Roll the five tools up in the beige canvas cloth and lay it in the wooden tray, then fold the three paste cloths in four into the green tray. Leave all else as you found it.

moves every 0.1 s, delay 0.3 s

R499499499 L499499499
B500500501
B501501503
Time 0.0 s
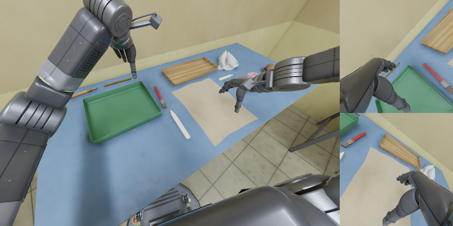C553 R566592335502600498473502596096t515488623i521606624m504606625r487607622l472604602e598487262 L465567351500600498528498404096t515512623i521394624m504394625r487393622l472396602e418560286

B502501506
B503502508
L499499499 B504503511
B504504513
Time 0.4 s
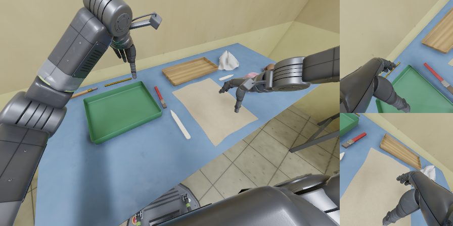C553 R566592335501600498473502596096t515488623i521606624m504606625r487607622l472604602e597487262 L464567351500600498528498404096t515512623i521394624m504394625r487393622l472396602e418560287

B505504516
B505504517
B506504518
B506504517
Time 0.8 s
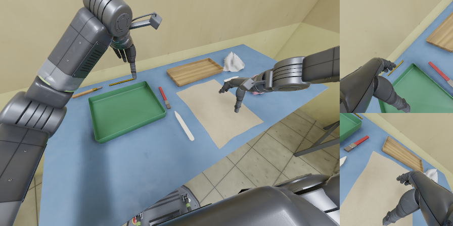C553 R566592335502600498473502596096t515488623i521606624m504606625r487607622l472604602e597486262 L464567351500600498528498404096t515512623i521394624m504394625r487393622l472396602e418560286

B506504517
B505504516
B505504516
B504504514
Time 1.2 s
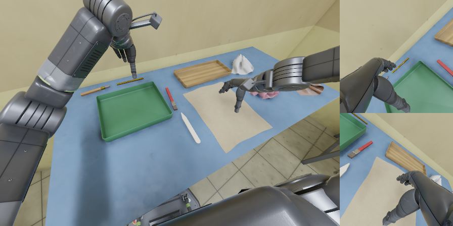C553 R566592335502600498473502596096t515488623i521606624m504606625r487607622l472604602e598487261 L465567351500600498528498404096t515512623i521394624m504394625r487393622l472396602e419560287

B504503512
B503502509
B502501506
hold
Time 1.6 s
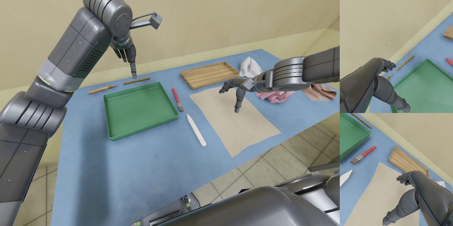C553 R566592335502600498473502596096t515488623i521606624m504606625r487607622l472604602e598486262 L465567351500600498528498404096t515512623i521394624m504394625r487393622l472396602e418560286

R500498498
hold
hold
hold
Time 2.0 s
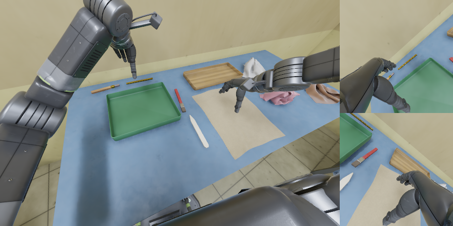C553 R566592335502600498473502596096t515488623i521606624m504606625r487607622l472604602e598486262 L465567351500600498528498404096t515512623i521394624m504394625r487393622l472396602e418560286

hold
hold
hold
hold
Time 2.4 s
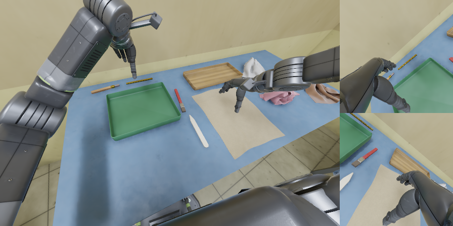C553 R566592335502600498473502596096t515488623i521606624m504606625r487607622l472604602e597486262 L465567351500600498528498404096t515512623i521394624m504394625r487393622l472396602e418560286

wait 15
Li501500500r500513502l500503502
Li502500500m501500500r501546492l502524507
Lm502500500r502561468l506556494
Li502500500r502551450l507562465
Lr501521456l504540454
Lr501505475l502511463
Ll501500487
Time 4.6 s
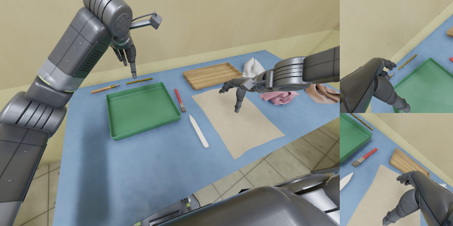C553 R566592335502600498473502596096t515488623i521606624m504606625r487607622l472604602e597486262 L465567351500600498528498404096t515512623i523395624m505394625r488448603l476437606e418560286

Lt500499500i500503501m500501500r501501495l501498494
L494501500t500494501i500510501m500507500e494498498
L486503502500499500500t500489501i500515501m500512500l500499498e487494496
L474506504500497500500t500485501i500512500m500512500e477491492
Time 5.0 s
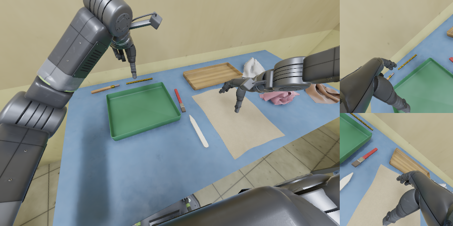C553 R566592335502600498473502596096t515488623i521606624m504606625r487607622l472604602e597486262 L465567351500600498528498404096t515512623i524395624m506394625r490460569l479462562e418560286

L466507505500497500500t500487500i500510499m500512500e473492489
L461508506500496499500t500488500i500511500m500512500e475497489
L462508507500496499500t500487500i500512500m500512500e479503489
L462510508500496500500t500486500i500513500m500512500
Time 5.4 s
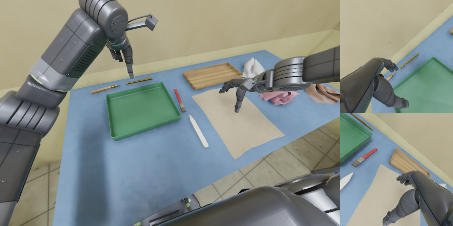C553 R566592335502600498473502596096t515488623i521606624m504606625r487607622l472604602e597486262 L458569352500600498530498405076t515499624i524410625m506406625r490460566l479461560e410557284

L462511508501497500500t500488500i500511500m500512500
L461511507501496500500t500491500i500505500m500511500
L462510506501496500500t500498500i500503500m500505500
L463511507500496500500t500498500m500503500
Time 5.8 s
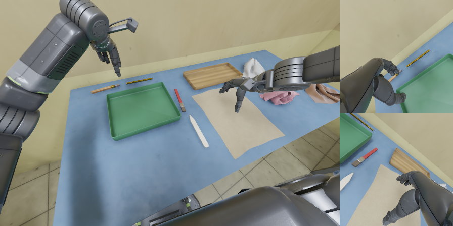C553 R566592335502600498473502596096t515488623i521606624m504606625r487607622l472604602e597486262 L444573356501600498535498406046t515484624i524424625m506421625r490460566l479461560e403559280

L464512508500497500500t500498499i500503499m500502499
L468516511500497500500t500501500i500501500m501501500
L474522514t500498500i500501500m500501500
L480527518500498500500t501491499i499504500m500504499r500499498l500500498
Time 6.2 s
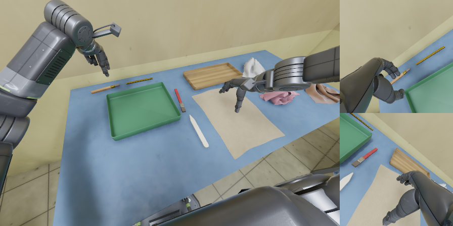C553 R566591335502600498473502596096t515488623i521606624m504606625r487607622l472604602e597486262 L431577359501600498539498408035t515479624i524429625m506428625r490460566l479461560e399561277

L484528520501498500500t500500501i500499500m500501500r500499500l501500500
L485528520501498500500t500501500i500499500m500499500r500500501l500500501
L484529520l500500501
L484526518501498501500
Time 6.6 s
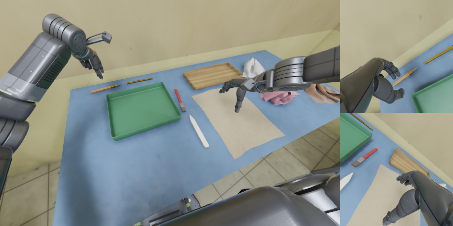C553 R566591335502600498473502596096t515488623i521606624m504606625r487607622l472604602e597486262 L419587366501600498542497409026t516473624i523432625m506432625r490460565l479461559e399565276

L487523516
L491517512
L495512509
L497506505
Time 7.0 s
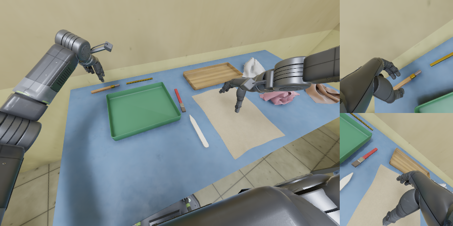C553 R566591335502600498473502596096t515488623i521606624m504606625r487607622l472604602e597486262 L413598374501600498544498410032t515477624i524430625m506430625r490460566l479461560e403567278

hold
hold
hold
hold
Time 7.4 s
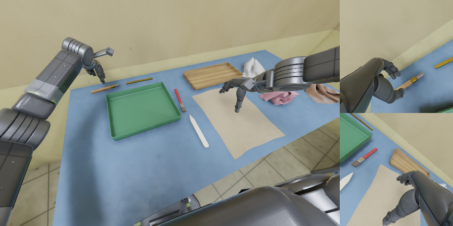C553 R566591335502600498473502596096t515488623i521606624m504606625r487607622l472604602e597486262 L411603377501600498545498410032t515477624i524430625m506430625r490460566l479461560e406568279

hold
hold
L499498498
hold
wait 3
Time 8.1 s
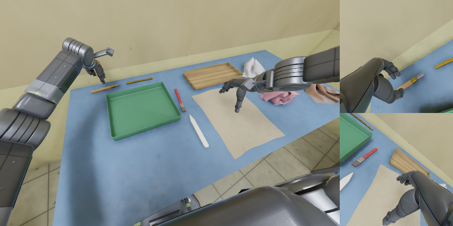C553 R566591335502600498473502596096t515488623i521606624m504606625r487607622l472604602e597486262 L411603377500600499545499411032t515477624i524430625m506430625r490460566l479461560e405568279

Rr500497501
Ri501500500m501500500r500476499l501488505
Ri502500500m502500500r501442481l505457504
Rr502439455l507437481
Ri502500500r502460450l505449457
Rl503476457
Rr501499488
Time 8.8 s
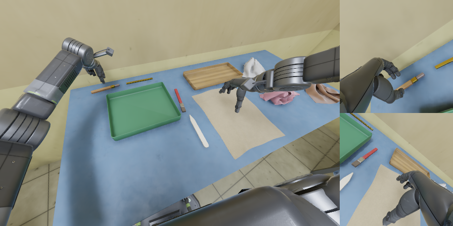C553 R566591335502600498473502596096t515488623i522605624m505606625r487579620l473589608e597486262 L411603377500600499545499411032t515477624i524430625m506430625r490460566l479461560e405568279

Rr501500497l501501491
Rr501500498
Rr500500498l500501497e508505499
Rr500500498e517511496
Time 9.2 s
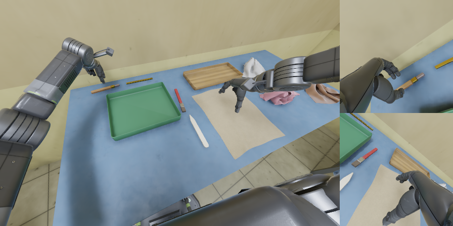C553 R566591335502600498473502596096t515488623i524605624m506606625r489539571l478538564e597486262 L411603377500600499545499410032t515477624i524430625m506430625r490460566l479461560e405568279

Rr500500498e524517494
Re527521494
Re530526493
Rr500501499e532530493
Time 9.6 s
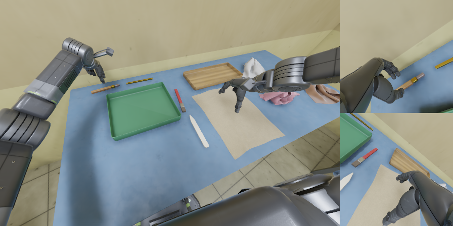C553 R566592335502600498473502596096t515488623i524605624m506606625r490539568l479539560e603490260 L411603377501600499545499410032t515477624i524430625m506430625r490460566l479461560e406568279

Re531534494
Re529536495 L499498499
Re527539496
Re525540497
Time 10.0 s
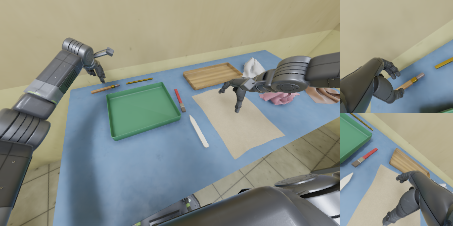C553 R566592335501600498473502596096t515488623i524605624m506606625r490540567l479539560e615501258 L411603377501600499545499410032t515477624i524430625m506430625r490460566l479461560e405568279

Re522541498
Re518540499
Re515539500
Re513538500
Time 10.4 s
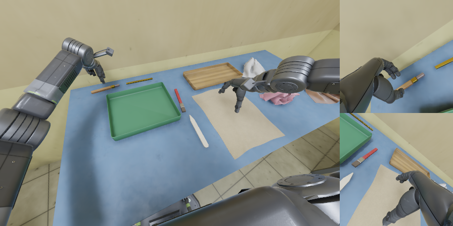C553 R566592335501600498472502596096t515488623i524605624m506606625r490540567l479539560e625517256 L411603377501600499545499410032t515477624i524430625m506430625r490460566l479461560e405567279

R498498500t500503501i500494501m500497500e509536504
R491499504t500509501i500488501m500491500e506538513 L500500499
R483499509t500512501i500486501m500488500e502547525 L500502500
R473498515501499500500t500511500i500488500m500488500e495570540 L500504501
